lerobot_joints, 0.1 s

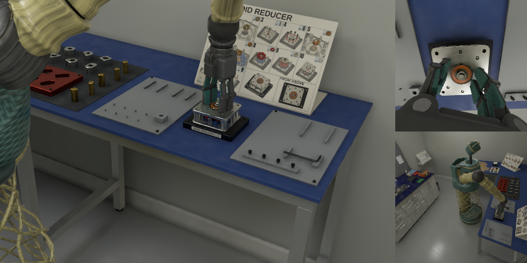R joints 131 26 20 113 -59 -38 53, 680 -227 73, 0 0 -100, -8 -100 0, 54. Torso joints 705. Base. Camera -329 -1062 722, 64 58 -50, 69 -72 5
{"j1.pos": 131.2, "j2.pos": 25.6, "j3.pos": 20.2, "j4.pos": 112.8, "j5.pos": -59.4, "j6.pos": -37.7, "j7.pos": 52.7, "grip.pos": 48, "t1.pos": 705.3, "forward.pos": 0.0, "left.pos": 0.0, "turn_left.pos": 0.0}

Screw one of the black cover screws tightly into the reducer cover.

{"j1.pos": 131.6, "j2.pos": 25.8, "j3.pos": 20.3, "j4.pos": 112.9, "j5.pos": -59.1, "j6.pos": -38.2, "j7.pos": 52.2, "grip.pos": 48, "t1.pos": 705.5, "forward.pos": 0.0, "left.pos": 0.0, "turn_left.pos": 0.0}
